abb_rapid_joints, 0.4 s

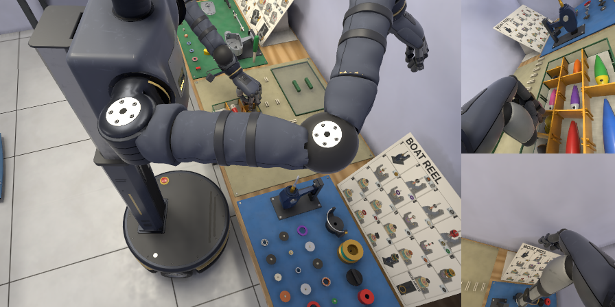R joints 101 16 -73 86 -116 97 -115, 593 -9 1282, 0 0 -100, 100 0 0, 96, tips 15 -12 123, 21 106 124, 4 106 125, -13 107 122, -28 104 102. L joints -21 65 -33 118 5 -10 35, 332 229 827, 21 -18 -96, -75 61 -27, 0, tips 21 -44 80, 17 -48 125, 6 -43 75, -10 -40 67, -22 -39 60. Torso joints 797. Base. Camera 229 -564 1764, 2 53 -85, 100 0 3
T_ROB_R: MoveAbsJ [101.0,15.6,-72.9,85.5,-115.8,96.8,-115.4], vmax, fine, tool0;
T_ROB_R: g_MoveTo 96.0;
T_ROB_R: Set_thumb [15.0,-12.0,123.1];
T_ROB_R: Set_index [21.1,105.6,124.2];
T_ROB_R: Set_middle [4.0,106.2,125.3];
T_ROB_R: Set_ring [-12.5,106.7,121.6];
T_ROB_R: Set_little [-28.1,104.4,102.2];
T_ROB_L: MoveAbsJ [-21.0,64.6,-32.8,117.8,5.2,-9.7,34.6], vmax, fine, tool0;
T_ROB_L: g_MoveTo 0.0;
T_ROB_L: Set_thumb [20.9,-44.3,80.1];
T_ROB_L: Set_index [17.2,-47.8,124.5];
T_ROB_L: Set_middle [5.8,-43.5,74.6];
T_ROB_L: Set_ring [-10.0,-39.8,66.6];
T_ROB_L: Set_little [-22.2,-39.2,60.2];
Set_torso [797.3];
Set_base [0.0,0.0,0.0];

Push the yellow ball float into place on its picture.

T_ROB_R: MoveAbsJ [101.0,15.5,-72.9,85.5,-115.8,96.8,-115.5], vmax, fine, tool0;
T_ROB_R: Set_thumb [14.9,-11.9,123.1];
T_ROB_L: MoveAbsJ [-21.4,62.1,-33.0,115.7,3.9,-9.3,33.5], vmax, fine, tool0;
T_ROB_L: Set_thumb [20.8,-44.3,80.1];
T_ROB_L: Set_index [17.3,-48.3,124.3];
T_ROB_L: Set_middle [5.7,-43.5,74.5];
T_ROB_L: Set_ring [-10.0,-39.8,66.5];
T_ROB_L: Set_little [-22.2,-39.2,60.1];
Set_base [0.0,0.3,0.0];
